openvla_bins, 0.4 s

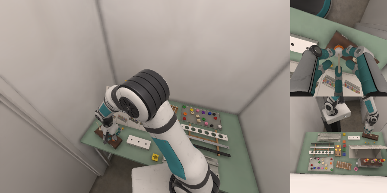R -217 260 801, -1 69 72, -59 -58 56, 36, tips 0 -26 147, 25 -8 147, 15 21 147, -15 21 146, -25 -8 146. Base. Camera 877, 0 -70 -72

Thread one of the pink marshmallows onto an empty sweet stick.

128 99 98 128 128 128 59 128 128 128 128 128 128 128 128 128 128 128 128 128 128 128 128 128 128
